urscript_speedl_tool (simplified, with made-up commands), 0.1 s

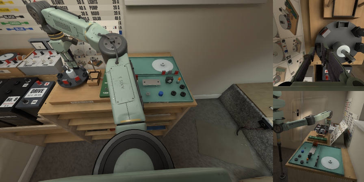R -387 357 501, 0 100 0, 6 0 -100, 21. Base. Head -3 52. Camera 468, 0 78 62, 100 0 0

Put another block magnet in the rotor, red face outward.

speedl(in_tool([0.000, 0.000, -0.070, 0.00, 0.00, 0.00]), a=5)
rq_move(210)
set_base([0.000, 0.000, 0.00])
set_head([0.00, 0.00])
